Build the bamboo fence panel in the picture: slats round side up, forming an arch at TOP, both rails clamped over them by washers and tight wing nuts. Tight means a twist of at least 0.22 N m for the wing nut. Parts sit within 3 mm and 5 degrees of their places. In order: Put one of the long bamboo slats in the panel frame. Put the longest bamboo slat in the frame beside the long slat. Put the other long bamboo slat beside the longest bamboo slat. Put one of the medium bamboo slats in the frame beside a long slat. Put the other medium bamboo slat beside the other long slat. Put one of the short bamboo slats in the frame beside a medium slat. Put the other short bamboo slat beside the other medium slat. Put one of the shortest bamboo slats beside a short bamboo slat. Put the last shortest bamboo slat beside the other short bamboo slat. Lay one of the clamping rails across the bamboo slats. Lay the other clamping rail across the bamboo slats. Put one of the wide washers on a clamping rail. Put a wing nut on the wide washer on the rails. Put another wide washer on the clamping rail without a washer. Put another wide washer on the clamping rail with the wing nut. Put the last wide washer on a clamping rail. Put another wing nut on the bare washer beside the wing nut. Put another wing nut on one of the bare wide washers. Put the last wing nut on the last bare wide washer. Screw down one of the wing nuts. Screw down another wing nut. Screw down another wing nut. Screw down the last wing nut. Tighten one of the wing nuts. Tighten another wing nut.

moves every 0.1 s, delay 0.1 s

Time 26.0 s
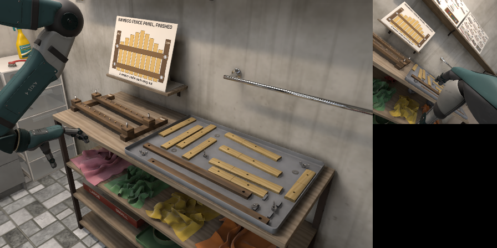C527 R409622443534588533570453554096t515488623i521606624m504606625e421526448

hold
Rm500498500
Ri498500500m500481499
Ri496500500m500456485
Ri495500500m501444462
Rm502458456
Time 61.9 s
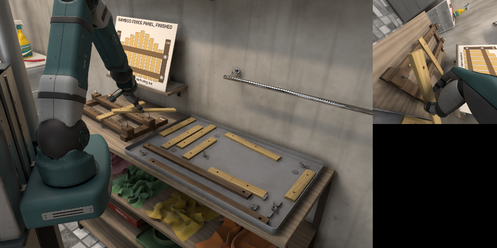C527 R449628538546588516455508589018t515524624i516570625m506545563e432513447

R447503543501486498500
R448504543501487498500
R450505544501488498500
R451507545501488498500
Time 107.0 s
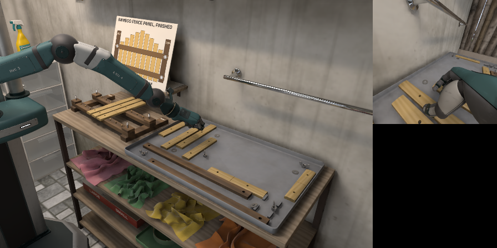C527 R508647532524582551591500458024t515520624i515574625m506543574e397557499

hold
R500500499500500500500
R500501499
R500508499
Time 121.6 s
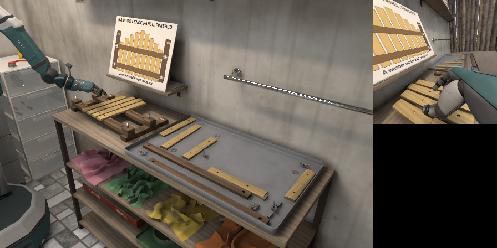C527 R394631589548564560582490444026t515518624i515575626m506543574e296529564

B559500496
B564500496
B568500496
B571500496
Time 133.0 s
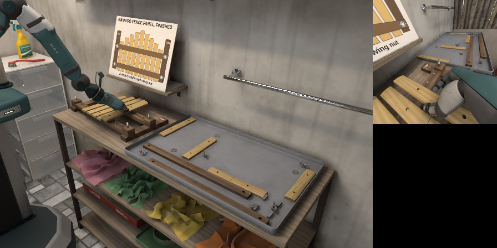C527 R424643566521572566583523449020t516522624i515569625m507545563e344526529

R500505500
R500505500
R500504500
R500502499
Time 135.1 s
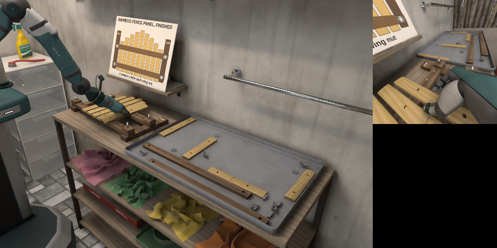C527 R424646566521571567583523449020t516522624i516568625m507545563e346528530

Rt500499500i500502500
Rt500497500i500504500
Rt500496500i500505500
Rt500496500
R500499501
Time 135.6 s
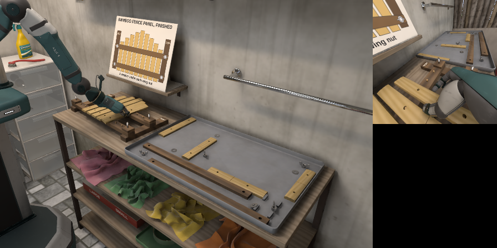C527 R424646566521571567583523449024t516520624i515572625m507545563e346528530

R499496501t500495500
R499493500t500496500i500501500m500500501
R497486498t499500500m500499505
R495479497t500502500m500498507
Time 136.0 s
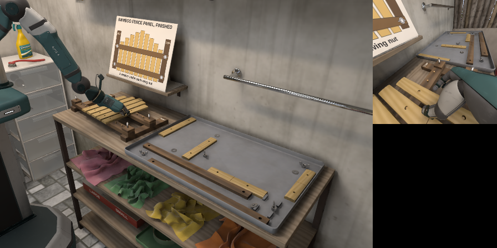C527 R424645566521571567583523449029t516516624i515575625m507545563e346527529

R491474497m500498508
R490473496m500500506
R491478497t500501500m500500504
R494486498
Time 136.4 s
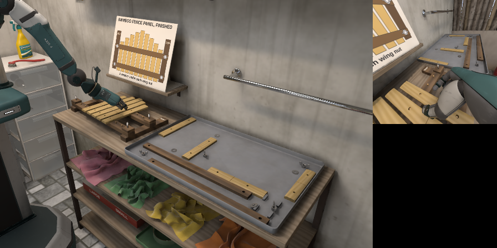C527 R421635565521571567583522449027t515518624i515575625m507543571e338520527

R497494500m500500502
hold
hold
hold
R514500496500501499500t500505500i500495500
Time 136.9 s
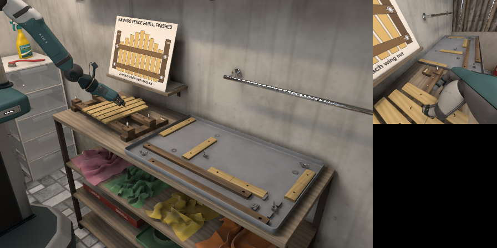C527 R420632564521571567583523449026t515518624i515575625m507543574e335517526

R530500492499502497500
R546502488499503495500i500495500
R555504485499503494500t500504500i500495500
R560505484498503493500t500504500i500495500
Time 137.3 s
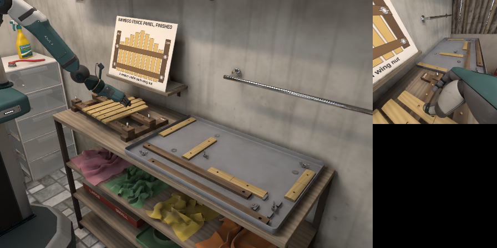C527 R430632562525571566583519447020t516522624i515571625m507543574e340521525

R562507484498502493500t500504500i500495500
R561509485498502493500t499504500i500495500
R561511486498502493500t499504500i500495500
R560514488498501493500t499505500i500494500
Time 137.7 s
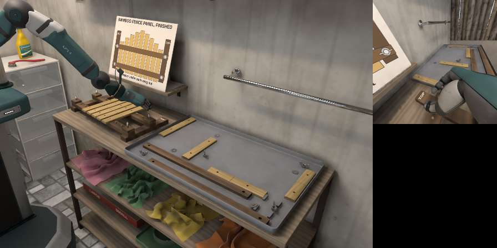C527 R453634557532570563583512445014t516526624i515566626m507543574e353534524

R559518490498501494500t500505500i500494500
R551522494498500495500t500505500i500494500
R540524498499500496500t500505500
R527522501499500497500t500505500i500498500
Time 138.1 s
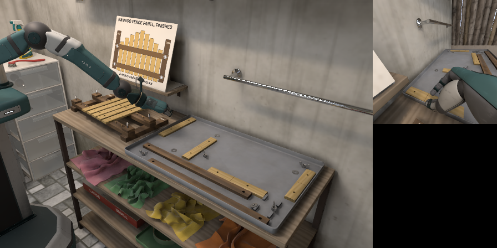C527 R479642554538570561583503444004t515532625i516558626m507543574e365553524

R516518502500500498500t500501499i500497499
R507510502500500498500t501505498i501494498m500500499
Rt500502500i500500499m499500500
R500500499i500502501
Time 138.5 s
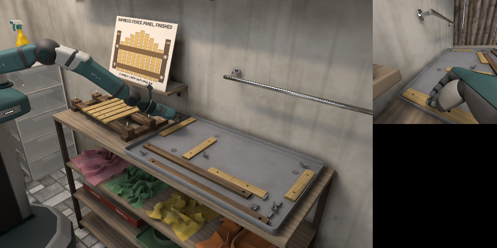C527 R487649555540569560583501444000t515536624i516554625m507543574e369566524

hold
Ri500501501
hold
R500504500
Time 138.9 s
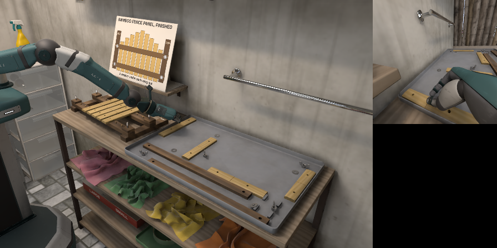C527 R487649555540569560583500444000t515538624i516556626m506543574e369566524

R500512500
R500515500
R500513500
R499509500
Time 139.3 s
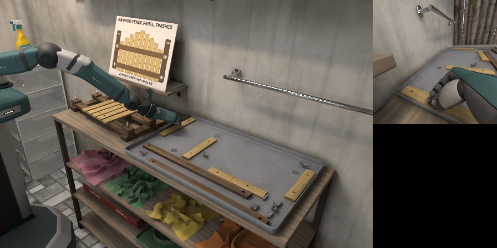C527 R487654555540569560583500444000t515538624i516556626m506543574e370569525

R500505500
R501504499499500501500
R504504496t498499500
R506504494498500502500
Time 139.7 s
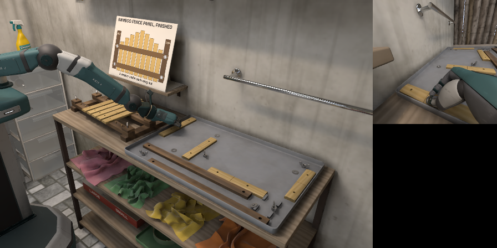C527 R488655555540569560583500445000t517538624i517555626m506543574e370570525

R507504492498500502500t497500500i499501500
R508503492498500502500i499502500
R508503492498500501500t496501500i499503500
R507504492498500501500t495501499
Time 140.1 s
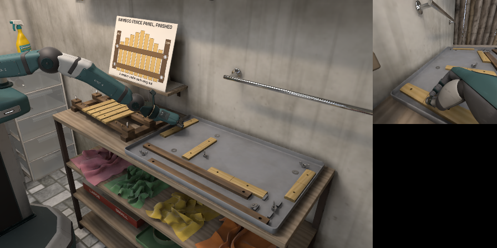C527 R491655553539571559583500445000t517537625i516554625m506543574e371573524

R507504492498500501500
R506503493498500502500t494502499i499502500
R503501496i499502501
R501498498t497503499i500499500
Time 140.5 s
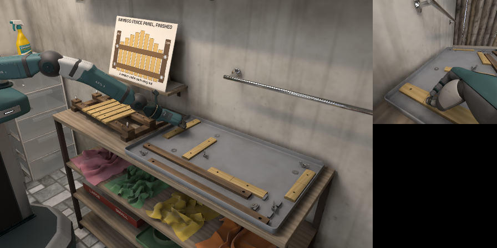C527 R493655550538573557583500445000t517537624i516556625m506543574e372576523

R500494498t499507498i501494498m501500497
R500489499t501503499i501496498m501500498
R499485500500500499500t501493500i500507500
R499487501t501481501i499518501m500500501
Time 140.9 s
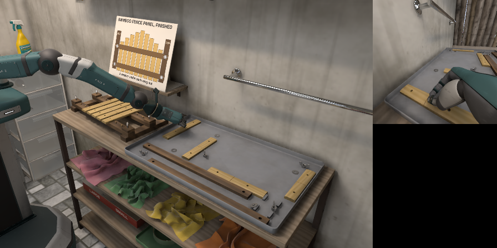C527 R493653550537573557583500445000t515541623i517553624m506543573e371574522

Rt500479501i498520501m500500502
R500498500
R500500501
hold
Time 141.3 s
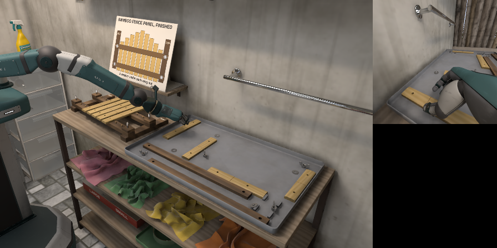C527 R493649550538573557583500445022t515521624i515573625m507543574e371571522

R500500500i500501500
R500501499
R500507498501501500500
R499514497
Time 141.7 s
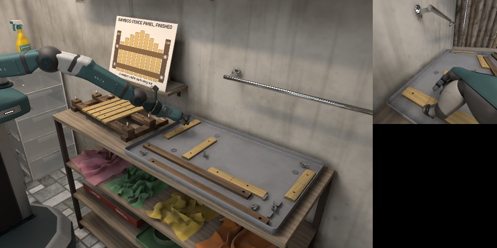C527 R493650550538573557583500445026t515519624i515575625m507543574e371572522

R499516497501501500500
R499515499
R500511500
R500508500
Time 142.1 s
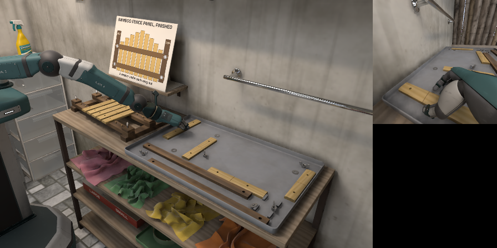C527 R493656549539572557583501444026t515519624i515575625m507543574e372576522

R500504499
Rt500505500i500495500
R500501500
R500501500t500505500
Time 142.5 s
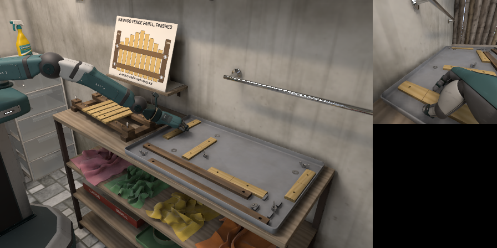C527 R493657549539572557583501444025t515519624i515574625m507543574e372577522

Rt500504500i500495500
hold
R500499500t500510498i501489498m500500497
R500497500500500500500t501517495i502483495
R500492500t501515496i502485496m500500497
R500486500t501508498i502492498m500500497
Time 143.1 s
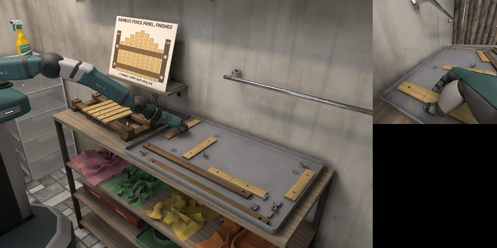C527 R493657549539572557583501444018t515524624i515570625m507544572e372577522

R500481500t501506499i501494499m500500497
R497478498m500500497
R485473486500501500500m500500497
R472469473499503500500m500500497
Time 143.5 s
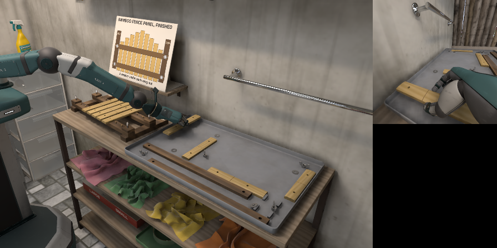C527 R493650549539572557583500444019t515523624i516570625m507544569e371571522

R462466467499503500500t501509498i501491498m500500497
R458467471498502500500t501511498i501489498m500500497
R455468477496500501500t501512497i501487497
R452468483495499501500t501514497i502486496m500501498
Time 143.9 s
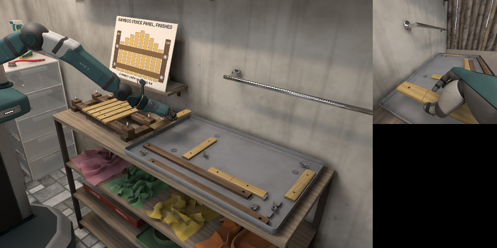C527 R479637537542573555580499440018t515524624i515570625m507544565e363547517

R450469490494497501500t501516496i502484496
R448470497493495501500t501517496
R447473506492493501500i502484496
R446475514491490501500
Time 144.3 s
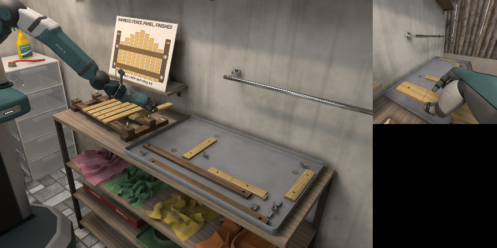C527 R459625532540577550582494444018t515524624i515570625m507545563e349527514

R447479522490488501500
R449481528490486500500
R451484533490485500500
R452487538489483500500
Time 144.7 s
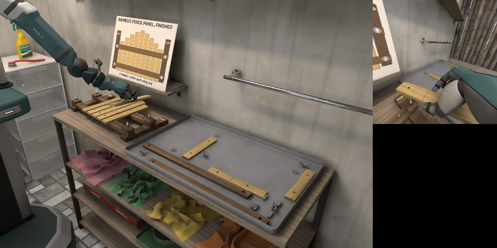C527 R437616538533583545590487458018t515524624i515570625m507545563e332514516

R454489542489481500500
R457491545489481499500
R463494543491482499500
R469496538493484499500
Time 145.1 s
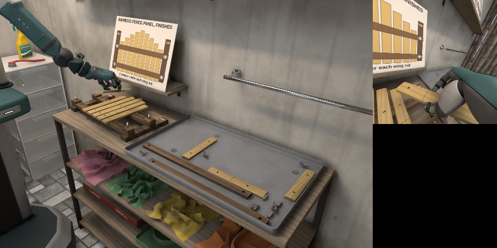C527 R420612551525589539596482480018t515524624i515570625m507545563e319507518

R477498531494488500500
R483499524496491500500
R491499515498495500500
R496499507t502511498i501489498
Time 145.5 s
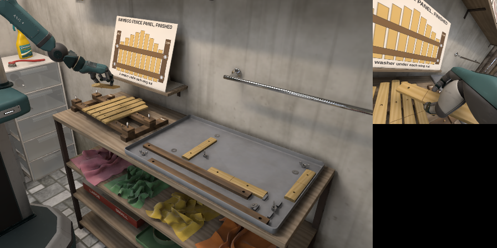C527 R408610563519592534598479502018t515524624i515570625m507545563e313506520

Rt502506499i501494499m500501499
hold
Rt501506499
hold
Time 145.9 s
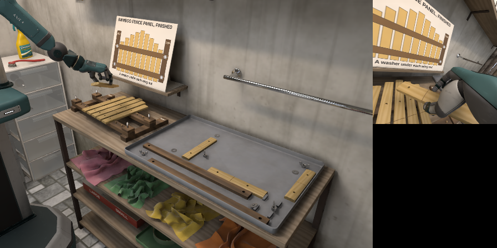C527 R407610566518592534598479505019t516524624i515570625m507545562e313506520

B501500500
B505500500
B512500500
B519500500
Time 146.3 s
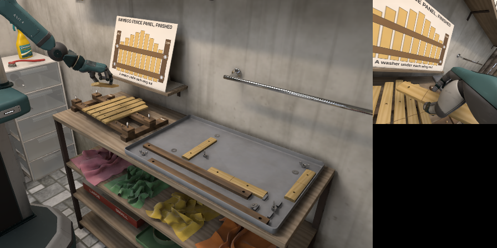C527 R407610566518592534598479505020t516523624i515570625m507546562e313506519

B526500499
B532500499
B538500498
B543500498
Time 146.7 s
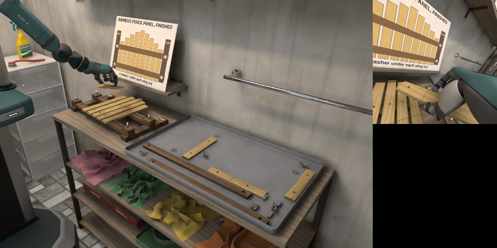C527 R413610561518592534598479505020t516523624i515570625m507546562e321506513

B549500498
B554500499
B559500499
B563500499
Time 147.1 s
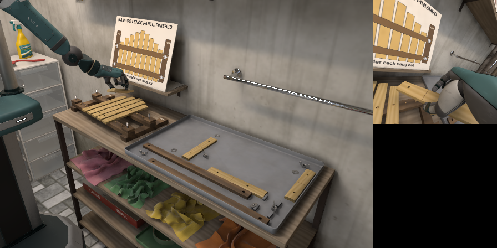C527 R430610547518592534598479505020t516523624i515570625m507546562e336506501

B567500499
B570500499
B572500499
B574500498
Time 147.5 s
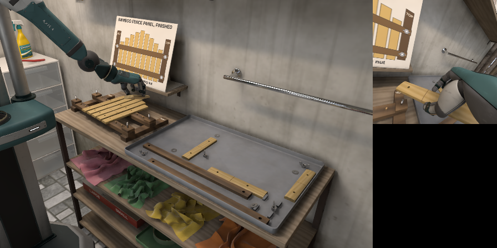C527 R451610529518592534598479504020t516523624i515570625m507546562e357506483

B576500498
B578500498
B578500499
B577500499
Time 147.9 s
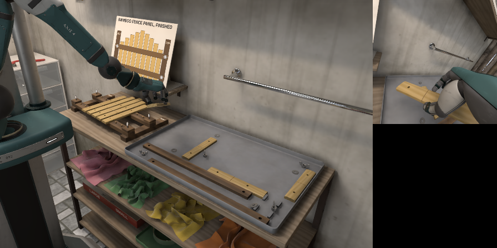C527 R476610508518592534598479504020t516523624i515570625m507546562e381506463

B576500499
B575500499
Rt499507498 B573500499
B570500499
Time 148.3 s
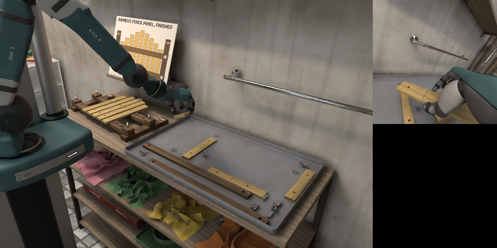C527 R500610487518592534598479504020t516523624i515570625m507546562e405506443

B567500498
B564500498
B561500499
B555500499
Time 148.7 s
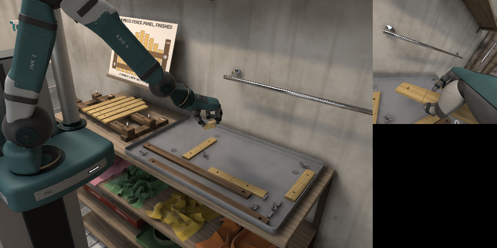C527 R522610469518592534598479503020t515523624i515570625m507546562e427506424

Rt501506499 B551500499
B545500499
B540500500
B534500500
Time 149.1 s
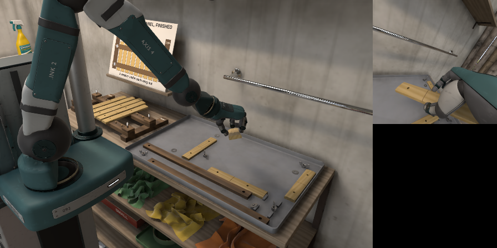C527 R538610455518592534598479503020t515523624i515570625m507546562e443506410

B527500500
B521500499
B514500500
B508500500
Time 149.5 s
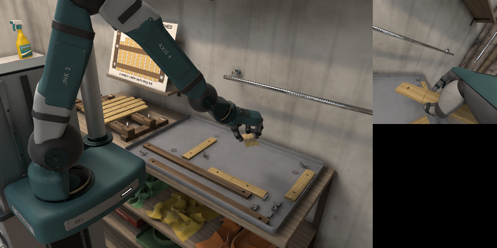C527 R547610447518592534598479503020t515523624i515570625m507546562e452506403

B503500503
B500500510
B499500520
B500500531
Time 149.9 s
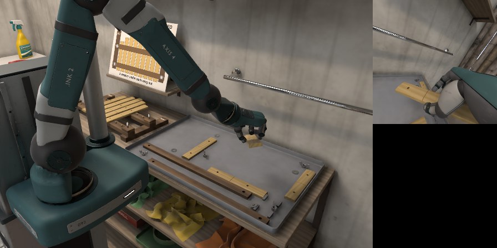C527 R548610446518592534598479504020t515523624i515570625m507546562e454506401

R500500501 B500500541
B500500549
R499500501 B500500557
R499499501500500499500 B500500565
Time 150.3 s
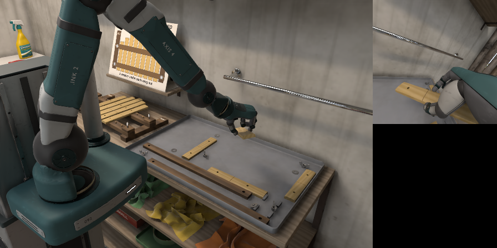C527 R543610460514592536597479514020t515523624i515570625m507546562e454506406

B500500572
Rt502506499i500493498 B500500577
R499500500 B500500581
B500500583
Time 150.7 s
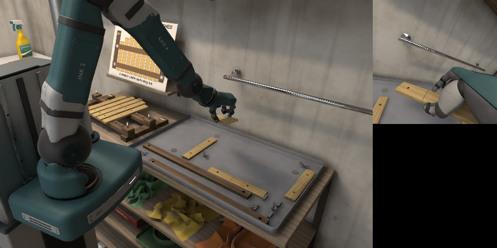C527 R528610484508592538592479533020t515523624i515570625m507546562e452506413

B500500585
R500500500500500500500 B500500585
B499500584
B499500581
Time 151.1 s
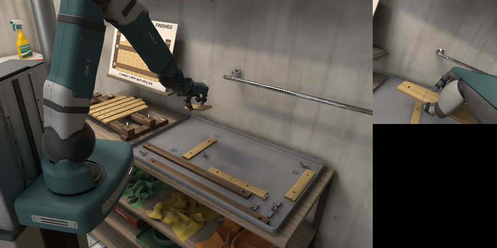C527 R505610509498592539581479555020t517523624i515570625m507546562e448506421

B500500578
B500500572
Rt499507499 B500500567
B500500559
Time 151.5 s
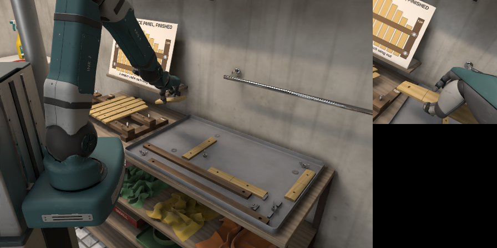C527 R482610524491592538569479570020t517523624i515570625m507546562e443506427

B500500551
R501499499 B500500541
B500500532
B500500522
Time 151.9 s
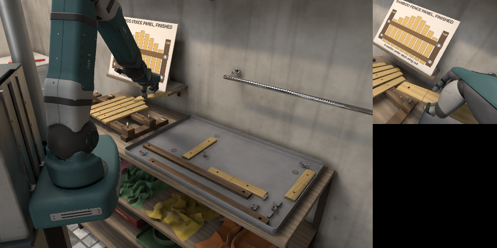C527 R461610533484592536556479580020t515523624i515570625m507546562e439506431

B500500512
R501500500
hold
hold
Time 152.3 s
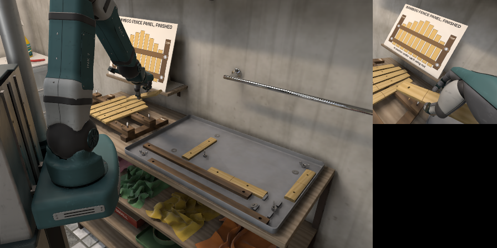C527 R454610535483592535552479583020t515523624i515570625m507546562e438506431

hold
R488500507499494497500
R475499515498488493500
R462499523497482489500
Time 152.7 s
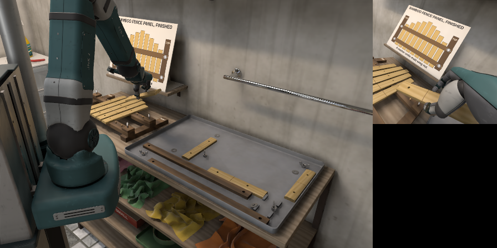C527 R451610537484593533547478586020t515523624i515570625m507546562e437506432

R453499527497478487500t501508499i502492499
R448500530497476486500t501510498i502490498
R445500531497476485500t501512498i502489498
R444500531498476485500t501513497i502487497
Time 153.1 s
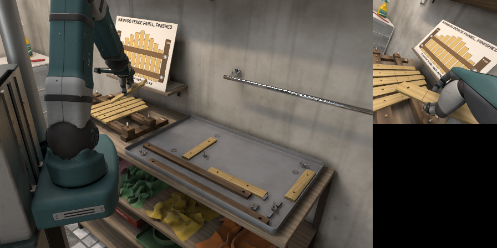C527 R433610547493597525514476596020t515523624i515570625m507546562e434508439

R443500530499476485500t501515497i502485496
R443501530500476485500t501517496i502483495
R443501530500477486500
R443501530500477486500t502518496i502482495
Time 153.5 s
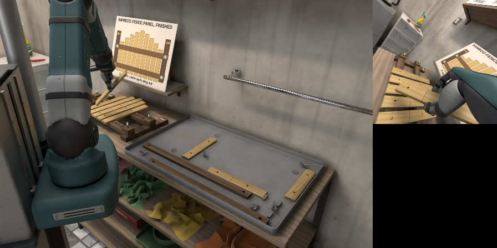C527 R412611560507597523476479595019t515524624i516569625m507546562e428513449

R443502530501477485500
R443503530502477485500
R444503529502478486500
R444504529503479486500
